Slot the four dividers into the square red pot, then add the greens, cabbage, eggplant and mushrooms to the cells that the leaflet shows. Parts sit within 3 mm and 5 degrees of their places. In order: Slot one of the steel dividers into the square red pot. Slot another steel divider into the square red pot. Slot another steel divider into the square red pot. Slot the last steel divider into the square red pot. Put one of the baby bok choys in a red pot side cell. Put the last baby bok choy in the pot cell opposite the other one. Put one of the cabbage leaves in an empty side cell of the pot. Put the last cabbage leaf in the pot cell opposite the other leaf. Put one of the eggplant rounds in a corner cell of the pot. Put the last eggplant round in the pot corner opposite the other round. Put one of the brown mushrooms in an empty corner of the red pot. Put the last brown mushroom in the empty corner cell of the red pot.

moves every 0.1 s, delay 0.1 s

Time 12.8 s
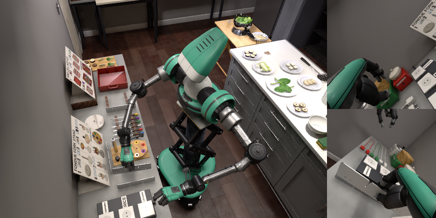C548 R452827428503596472519472406000t516541624i524553624m505553624r490540559l479540554e459776544 L494799363443574465577563508026t515474625i524433626m506433625r490460566l479461559e617763410

R499450506497510500500e486471517
R498453509497510500500r500501498l500501499e489475518
R494462517497510500500e491482524
R488473526497510500500e493490531
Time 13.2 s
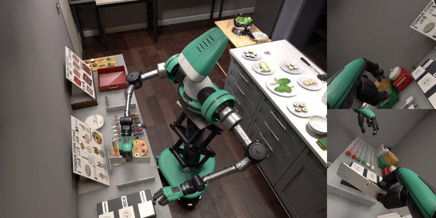C548 R451806431498595468505468405000t516541624i524553624m505553624r490541557l478541552e452764552 L494799363443574465577563508026t515474625i524433626m506433625r490460566l479461559e617763410

R482485535497510500500m500492496r499502499l500501499e495496539
R478495542497510500500e498499545
R476500546497510500500
R476500547497511500500
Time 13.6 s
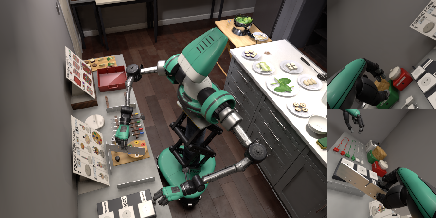C548 R442801447492593464490463408000t516541624i524553624m506553624r490543556l478542551e450761569 L494799363443574465577563508026t515474625i524433626m506433625r490460566l479461559e617763410

R476500547497511500500
R477500547497510501500
R476500546498510501500
R476500545498510500500
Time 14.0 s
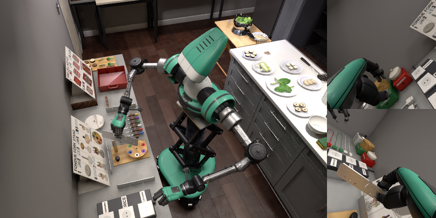C548 R432801467485591461476458412000t516541624i524553624m506553624r490543556l478542551e454762589 L494799363443574465577563508026t515474625i524433626m506433625r490460566l479461559e617763410

R476500546497510500500
R476500546497510501500
R476500546497510501500
R476500546497511501500
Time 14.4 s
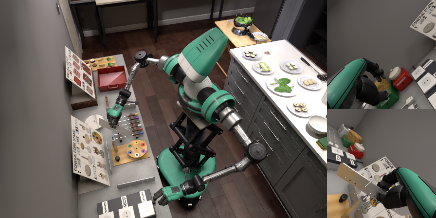C548 R421801487478589460464454419000t516541624i524553624m506553624r490543556l478542551e462760606 L494799363443574465577563508026t515474625i524433626m506433625r490460566l479461559e617763410

R476500546497511501500
R477500545497510500500
R477500545497510500500
R477500545497511501500
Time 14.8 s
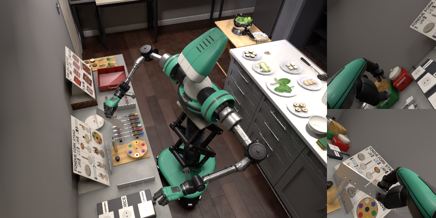C548 R411801508471587460452450428000t516541624i524553624m506553624r490543556l478542551e471755618 L494799363443574465577563508026t515474625i524433626m506433625r490460566l479461559e617763410

R477500546498511501500
R478500543498509501500
R487500527498506500500
R496500509
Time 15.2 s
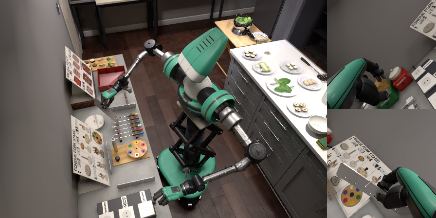C548 R401801527463585461443447438000t516541624i524553624m506553624r490543556l478542551e479749625 L494799363443574465577563508026t515474625i524433626m506433625r490460566l479461559e617763410

hold
hold
hold
hold
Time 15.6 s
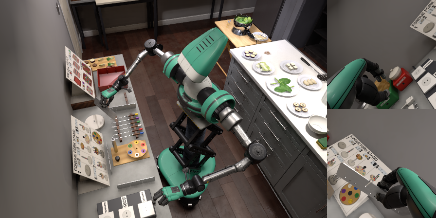C548 R400801527463585461442447439000t516541624i524553624m506553624r490543556l478542551e480748626 L494799363443574465577563508026t515474625i524433626m506433625r490460566l479461559e617763411

B500498499
B499493496
B498485491
R499500503 B496476486
B495469482
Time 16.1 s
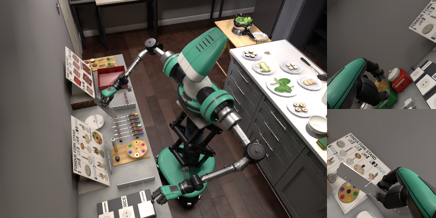C548 R400801531463585462441447439000t516541624i524553624m506553624r490543556l478542551e480748630 L491800366442574466577563507026t515474625i524433626m506433625r490460566l479461559e614763413

B494463479
B493457476
B493453473
B492451471
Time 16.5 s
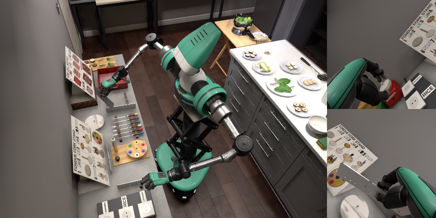C548 R394801557461585464437447443000t516541624i524553624m506553624r490543556l478542551e481748649 L475799386441574470578563502026t515474625i524433626m506433625r490460566l479461559e601763424

B492449471
B492448471
B492450471
B492453473
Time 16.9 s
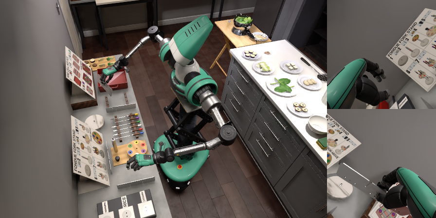C548 R390801592458585468432447449000t516541624i524553624m506553624r490543556l478542551e484748676 L455799414438574475578563495026t515474625i524433626m506433625r490460566l479461559e584763441

B493456475
B494461478
B495468481
B496476486
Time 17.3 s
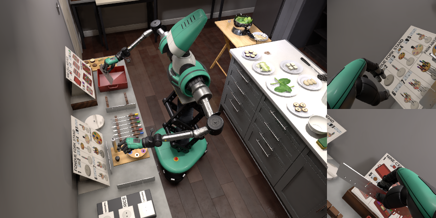C548 R388801623455585471429447454000t516541624i524553624m506553624r490543556l478542551e489748699 L440799441436574480577563489026t515474625i524433626m506433625r490460566l479461559e571763457

B497483490
B499491495
hold
hold
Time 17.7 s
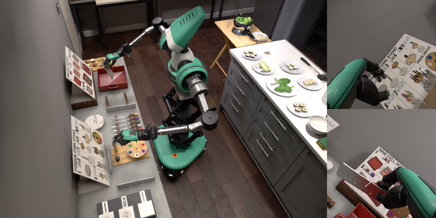C548 R389801636454585472427447457000t516541624i524553624m506553624r490543556l478542551e492748709 L435799452436574481577563486026t515474625i524433626m506433625r490460566l479461559e566763464

hold
hold
hold
L495511502504497498500t500499500
